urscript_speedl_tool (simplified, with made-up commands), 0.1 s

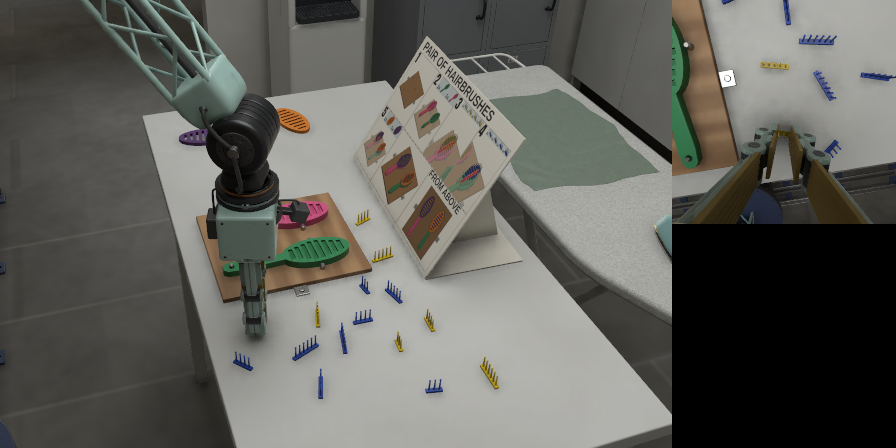R -118 867 904, 0 100 0, 1 0 -100, 17. Base. Camera 1779, 1 60 80, 100 -1 0

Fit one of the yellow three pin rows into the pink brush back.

speedl(in_tool([-0.001, -0.001, -0.036, 0.00, 0.00, 0.00]), a=5)
rq_move(255)
set_base([0.000, 0.000, 0.00])
